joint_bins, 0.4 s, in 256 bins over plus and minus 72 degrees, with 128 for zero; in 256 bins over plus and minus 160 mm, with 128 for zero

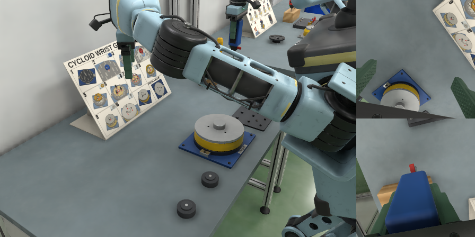R joints 141 52 -115 87 -72 92 30, 526 -370 261, 0 -1 -100, -2 100 -1, 42. L joints 131 19 -101 53 -72 98 71, 619 188 301, 0 0 -100, 60 -80 0, 110. Torso joints 457. Base. Camera 12 855 688, 46 -70 -54, -84 -54 0

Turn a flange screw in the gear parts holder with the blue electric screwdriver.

132 145 129 159 125 128 144 74 128 128 128 128 128 128 128 254 128 128 128 128
